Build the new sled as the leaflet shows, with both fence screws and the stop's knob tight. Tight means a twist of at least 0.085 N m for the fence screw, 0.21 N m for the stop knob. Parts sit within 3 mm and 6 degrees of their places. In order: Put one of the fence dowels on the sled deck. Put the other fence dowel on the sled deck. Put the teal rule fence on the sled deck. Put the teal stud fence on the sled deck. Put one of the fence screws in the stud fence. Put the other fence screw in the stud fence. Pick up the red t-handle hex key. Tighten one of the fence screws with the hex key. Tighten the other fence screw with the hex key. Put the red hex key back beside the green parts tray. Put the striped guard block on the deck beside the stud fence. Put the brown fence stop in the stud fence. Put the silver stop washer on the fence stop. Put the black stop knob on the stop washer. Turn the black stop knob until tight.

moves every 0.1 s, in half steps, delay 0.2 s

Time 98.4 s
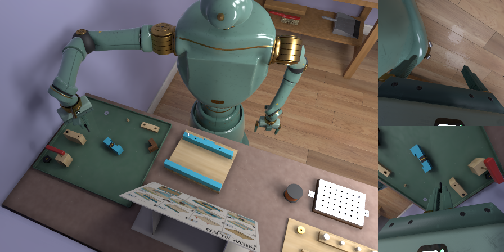C558 R396728391499600499421499439008e389685462 L604868463500600500599500483110e622747487

R622494497
R622494497502502499500
R621496496
R622500495501502497500
R623502496e530472425
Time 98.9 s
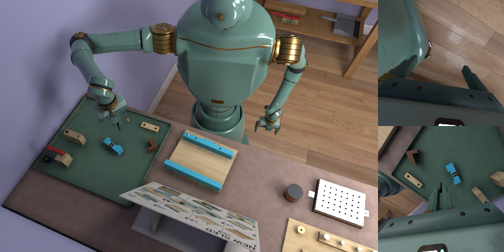C558 R426726390499600500420499441008e391682452 L604869463500600500599500483110e622747487

R623502499501502497500
R622504502
R622506502501502497500
R620508498499504498500
R620512498
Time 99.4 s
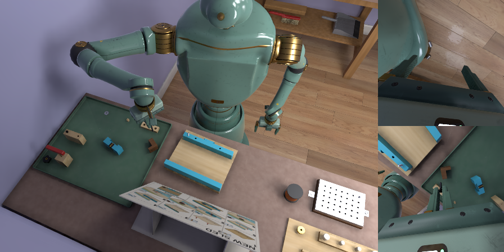C558 R462727388499600500418499442008e404674425 L604869463500600500599500483110e622747487

R618516499
R610524501501502497500
R595530503
R558536502
R522536502498500496500
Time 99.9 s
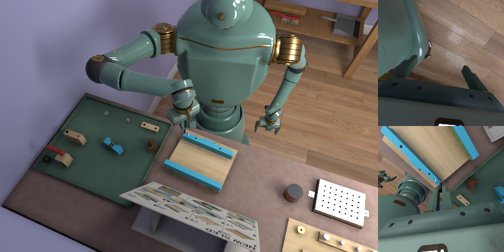C558 R490731388499600500417499444008e422670407 L604869463500600500599500483110e622747487

R503524501
R500508500
hold
hold
hold
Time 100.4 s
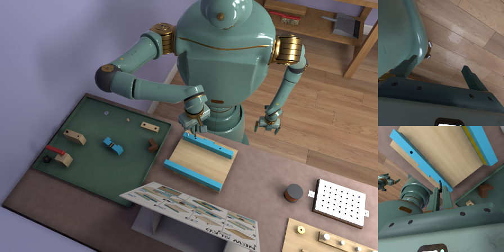C558 R498737388500600500417500444008e427674402 L604869463500600500599500483110e622747487

R500504500
R503508501
R503508501
R500506500
R498506501
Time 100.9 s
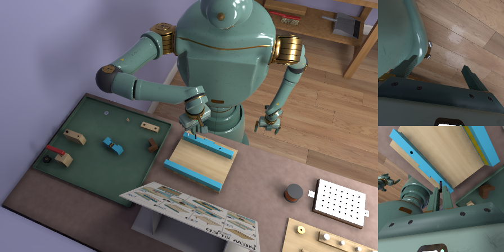C558 R498739387500600500417500444008e428675402 L604869463500600500599500483110e622747487

R501508502
R501508502
R500506500
R500506500
R500506500
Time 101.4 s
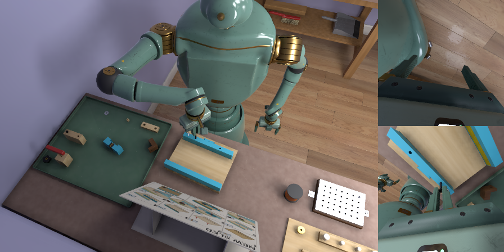C558 R498741388500600500417500444008e428676402 L604869463500600500599500483110e622747487

R500508500
R500510500
R500510500
R499510503
R499510503
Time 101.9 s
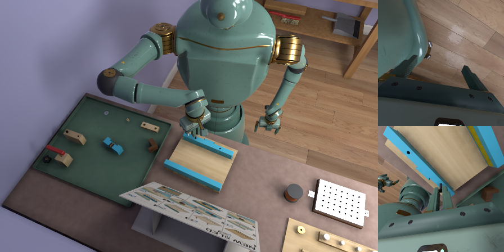C558 R498743387500600500417500444008e428678401 L604869463500600500599500483110e622747487

R500510500
R500512500
R500512500
R500510500
R500510500
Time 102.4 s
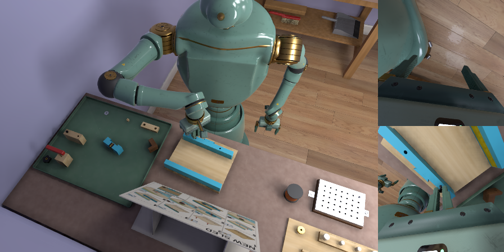C558 R498747388500600500417500444008e428681401 L604869463500600500599500483110e622747487

R500510500
R501510502
R501510502
R500510500
R498506501
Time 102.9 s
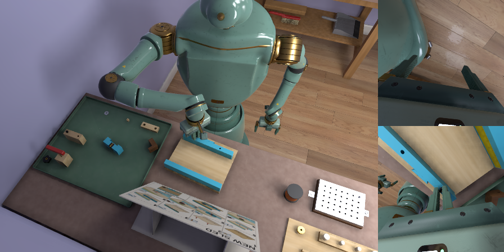C558 R498750388500600500417500444008e428683401 L604869463500600500599500483110e622747487

R498504501
hold
hold
R500500500
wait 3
R500500500500500500514
hold
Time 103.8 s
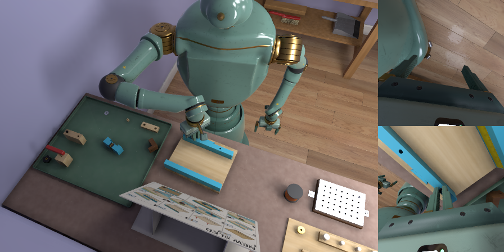C558 R498751387500600500417500444008e428683401 L604869463500600500599500483110e622747487

hold
hold
R498494501
R498484501
R487470500500506500500
R455460504500524500500
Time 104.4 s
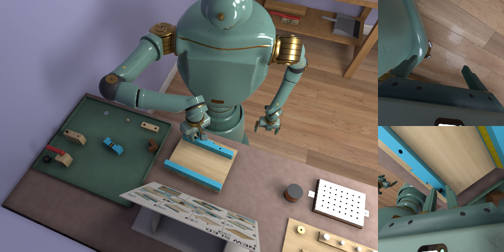C558 R498750387500600500417500444022e428682401 L604869463500600500599500483110e622747487

R423458505500540500504
R404470507500552500500
R394482506501558502500
R389486506501560502500
R387490507501560502500
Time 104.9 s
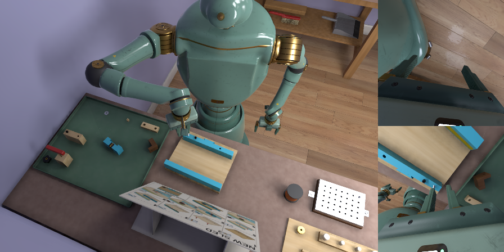C558 R480741389501600499403500474026e411675416 L604869463500600500599500483110e622747487

R387492507501562502500
R387494505501562502500
R382494505501560502500
R380494506501560502500
R386494503501562502500
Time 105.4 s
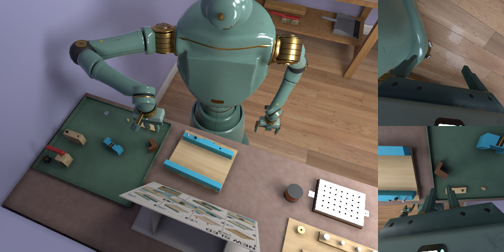C558 R452739391500600499404500526026e397676437 L604869463500600500599500483110e622747487

R390496503501562502500
R390502508501562502500
R387504509501562502500
R385502510501560502500
R385500510501560502500
